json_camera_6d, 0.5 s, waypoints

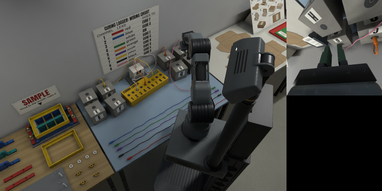R 309 -333 1592, 13 18 97, -96 25 9, 19. Base. Camera 1242, -4 -62 -78
{"arm": {"position": [0.309, -0.333, 1.592], "rotation": [0.227, 0.951, -0.210, -0.965, 0.249, 0.085], "gripper": 0.019}, "base": [0.000, 0.000, 0.000]}

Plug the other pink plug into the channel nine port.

{"arm": {"position": [0.374, -0.285, 1.568], "rotation": [0.576, 0.677, -0.457, -0.709, 0.693, 0.132], "gripper": 0.019}, "base": [0.000, 0.000, 0.000]}
